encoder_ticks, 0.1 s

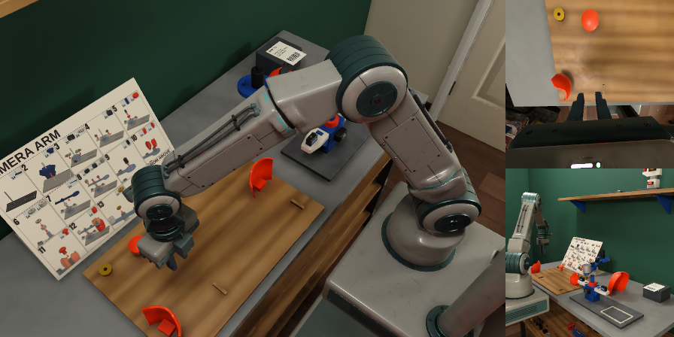R joints -41 30 12 93 -7 58 51, 409 406 180, 0 -1 -100, 7 -100 1, 21. Torso joints 501. Base. Camera 50 613 946, 39 -49 -78, -78 -63 0
1587,2394,2187,3105,1965,2707,2627,21,501,0,0,2048

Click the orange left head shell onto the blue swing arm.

1528,2443,2182,3050,1963,2705,2706,21,501,0,0,2048
